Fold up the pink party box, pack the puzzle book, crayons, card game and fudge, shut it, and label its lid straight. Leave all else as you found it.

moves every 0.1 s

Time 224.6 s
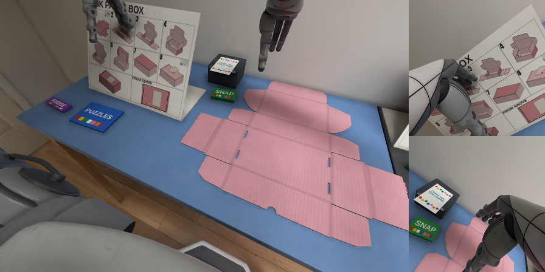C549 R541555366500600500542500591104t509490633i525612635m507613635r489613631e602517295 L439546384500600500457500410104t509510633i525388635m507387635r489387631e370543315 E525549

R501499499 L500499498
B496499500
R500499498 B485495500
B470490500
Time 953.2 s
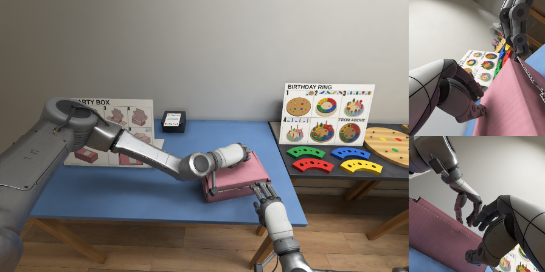C541 R544637327487553583491415553048t513519634i525583636m507583635r489584632e636610260 L536632362534578552417551478015t516465635i525434635m507434635r489433631e419566333 E500541

R499495497 Lt499506500
hold
hold
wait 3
R498499499
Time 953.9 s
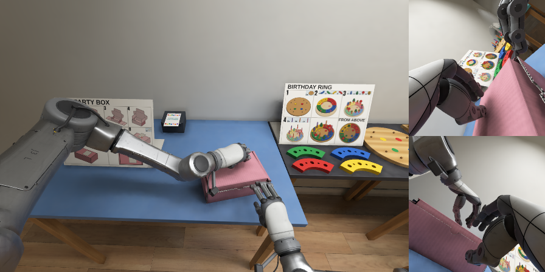C541 R544637327487553584491415553048t513519634i525583636m507583635r489584632e636610260 L536632362535578552417551478016t516466634i525434635m507434635r489433631e419566333 E500541

hold
Lt499505501
hold
Lt499504502
hold
L499502498
R499499500 L499503498
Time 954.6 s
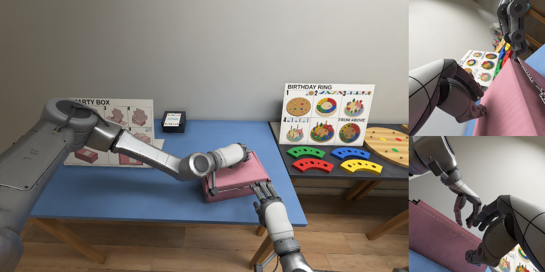C541 R544637327487553584491415553048t513519634i525583636m507583635r489584632e636611260 L536632362534578552417551478015t516465635i525434635m507434635r489433631e419566333 E500541

L499503498
L499503498
L499504498t499505500
L499503498
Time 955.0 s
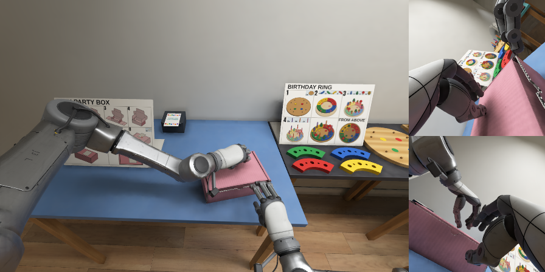C541 R544637327487553584491415553048t513519634i525583636m507583635r489584632e636611260 L536633362534578552417551478015t516465635i525434635m507434635r489433631e419567333 E500541

L499503498
L499503497
L499503498e501501500
L499503498
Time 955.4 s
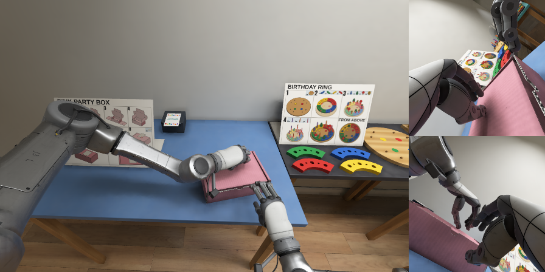C541 R544637327487553584491415553048t513519634i525583636m507583635r489584632e636611260 L536634362534578552417551478016t516465634i525434635m507434635r489433631e420567333 E500541

L499503499
L499504499
L499505499
L500499499
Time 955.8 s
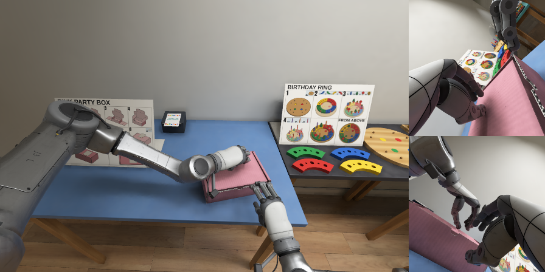C541 R544637327487553584491415553048t513519634i525583636m507583635r489584632e636611260 L536634362534578552417551478014t516464634i525434635m507434635r489433631e420568333 E500541

L500499500t499506502
hold
hold
hold
hold
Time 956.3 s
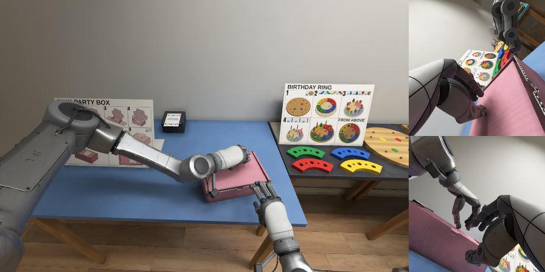C541 R544637327487553584491415553048t513519634i525583636m507583635r489584632e636611260 L536634362534578552417551478016t516466635i525434635m507434635r489433631e420567333 E500541

L498492499t499506501i500498500m500498500r500498500
L497483500t498509500i500496500m500496500r500495500
L496478502t499504499
L494477504t500499499e493480500
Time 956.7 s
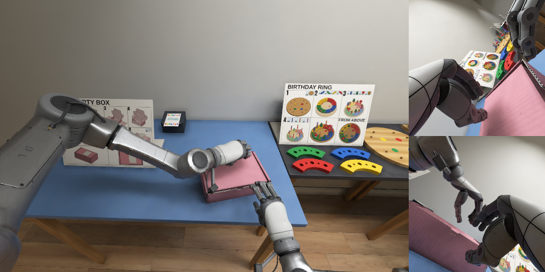C541 R544637327487553584491415553048t513519634i525583636m507583635r489584632e636611260 L535627362534578552417551478027t515473635i525430635m507430635r489429631e418563333 E500541

L492477505e493479500
L491478504t500497500e491482499
Re500500501 L490480504e489485497
L491481504e491486498
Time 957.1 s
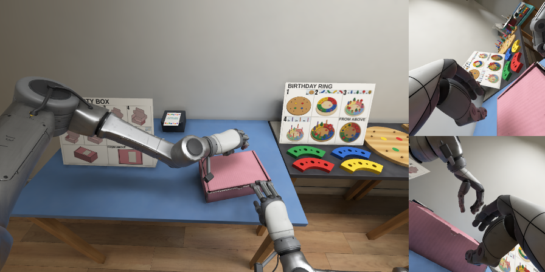C541 R544636327487553584491415553048t513519634i525583636m507583635r489584632e636611260 L531618365534578552417551478024t515470634i525430635m507430635r489428631e414554333 E500541

L494489502
L498497500
hold
hold
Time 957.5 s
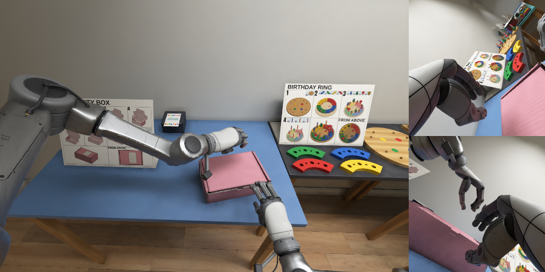C541 R544637327487553584491415553048t513519634i525583636m507583635r489584632e636611260 L531617365534578552417551478024t515469635i525430635m507430635r489428631e413552332 E500541

hold
L498499500
L497499503502500501500
L496499507505499503500e500503500
L495500511508499505500e500507500
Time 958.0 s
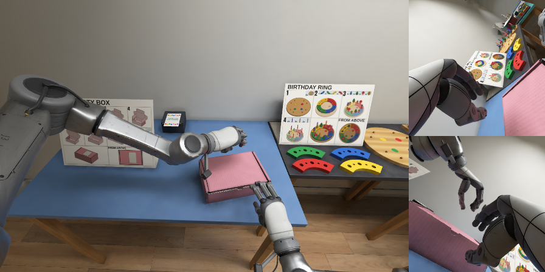C541 R544637327487553584491415553048t513519634i525583636m507583635r489584632e636611260 L530616367533577555416550479024t515469635i525430635m507430635r489428631e413552332 E500541

L493501515511499507500e500509500
L491501518513498509500e500510500
L488502521514497511500e498512499
L485501525516497514500e499511499
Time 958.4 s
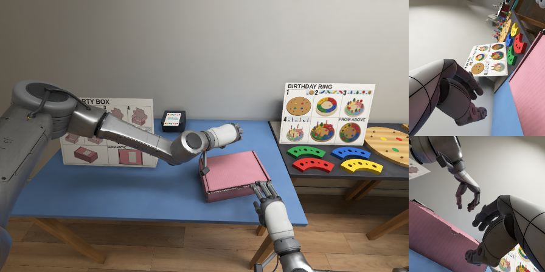C541 R544636327487553583491415553048t513519634i525583636m507583635r489584632e636610260 L526616376521569569410542486024t515469635i525430635m507430635r489428631e413555332 E500541

L482501527517496517500e500512499
L479503527517496519500e500515499
L477504528517496522500e500515499
L474505529517496525500e501516499
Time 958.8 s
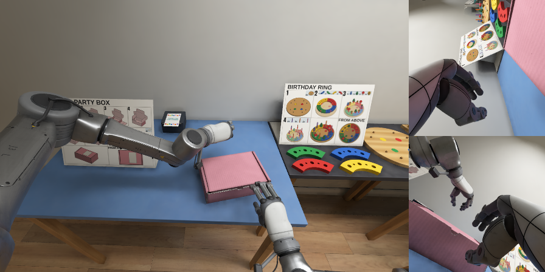C541 R544637327487553584491415553048t513519634i525583636m507583635r489584632e636611260 L517618390499552585402518488024t515469635i525430635m507430635r489428631e412561332 E500541

L471505528516496527500e500516498
L468506526515496529500e500517498
L466506524513496531500e500517497
L465508522510496533500e500517497
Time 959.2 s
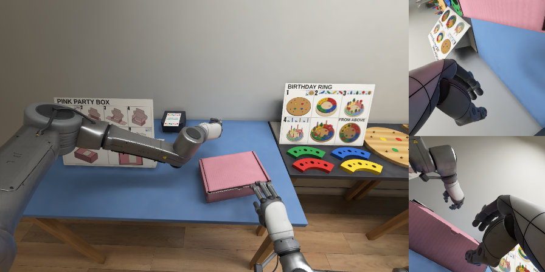C541 R544637327487553584491415553048t513519634i525583636m507583635r489584632e636611260 L502620403477527594404478483024t515469635i525430635m507430635r489428631e411568331 E500541

L465509519507497534500e501516497
L466511515504498535500e500517497
L467511512502499534500e500516496
L468512510499500533500e501516496
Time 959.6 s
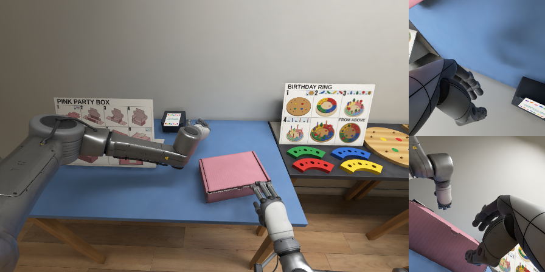C541 R544637327487553584491415553048t513519634i525583636m507583635r489584632e636611260 L487624410467505594428435478024t515469635i525430635m507430635r489428631e411575329 E500541

L470513508497501532500e501515496
L473514505495502530500e501515497
L475513504494502528500e501513497
L478513503493502525500e502512497
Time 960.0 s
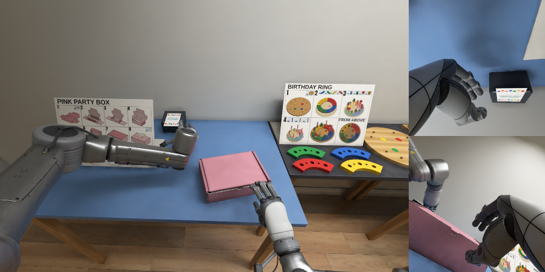C541 R544637327487553584491415553048t513519634i525583636m507583635r489584632e636611260 L475630414470496595464408485024t515469635i525430635m507430635r489428631e410580327 E500541

L481512501492503521500e502510497
L483511500493503518500e501509497
L486510499494502515500e501508498
L489508498495502512500e502507499
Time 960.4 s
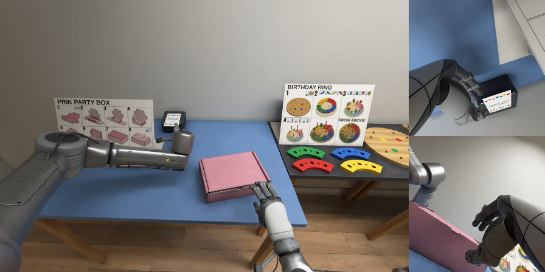C541 R544637327487553584491415553048t513519634i525583636m507583635r489584632e636611260 L468635414475498597491400496024t515469635i525430635m507430635r489428631e410584326 E500541

L492505499496502509500e502504499
L495502499497501505500e502503499
hold
hold
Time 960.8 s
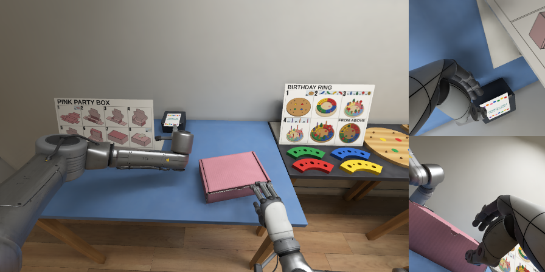C541 R544637327487553584491415553048t513519634i525583636m507583635r489584632e636611260 L466637414477500597500400500024t515469635i525430635m507430635r489428631e410586325 E500541

L498502502500500500500
L497504505
L496506507
L496506508500501500500
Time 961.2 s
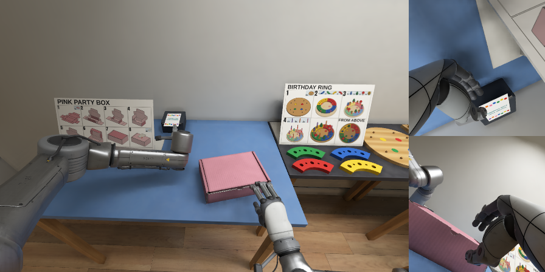C541 R544637327487553584491415553048t513519634i525583636m507583635r489584632e636611260 L465639417477500597500400501024t515469635i525430635m507430635r489428631e411586326 E500541

L496506509
L494505510
L495503511
L497500512
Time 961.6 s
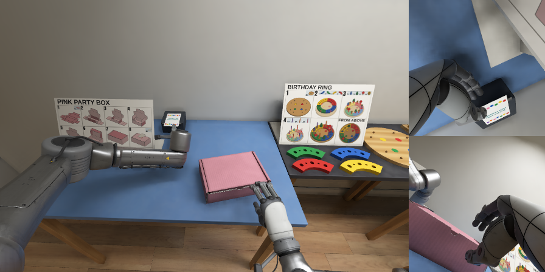C541 R544637327487553584491415553048t513519634i525583636m507583635r489584632e636611260 L463642422478500598500400501024t515469635i525430635m507430635r489428631e413587326 E500541

L497499512
L496499511
L496499509
L497499508
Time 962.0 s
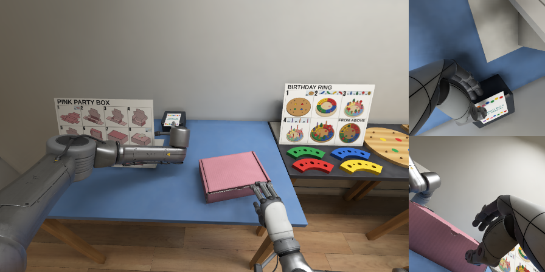C541 R544637327487553584491415553048t513519634i525583636m507583635r489584632e636611260 L462642427478501598500400501024t515469635i525430635m507430635r489428631e415587327 E500541

L498499504
hold
L499499499
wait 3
L499497498t501496500i500503500m500504500r500503500
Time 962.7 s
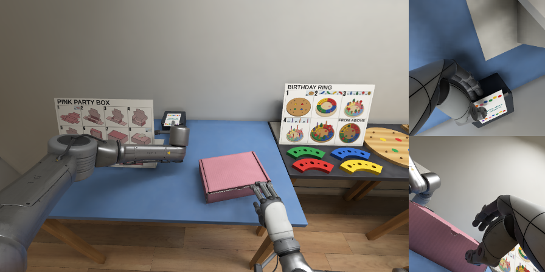C541 R544637327487553584491415553048t513519634i525583636m507583635r489584632e636611260 L462642428478501598500400501024t515469635i525430635m507430635r489428631e416587327 E500541

L499496498501501500500t501494500i500504500m500505500r500504500
L499496499i500504500m500505500r500504500
Lt501496500i500504500m500504500r500504500
Lt500495499m500502500r500504500
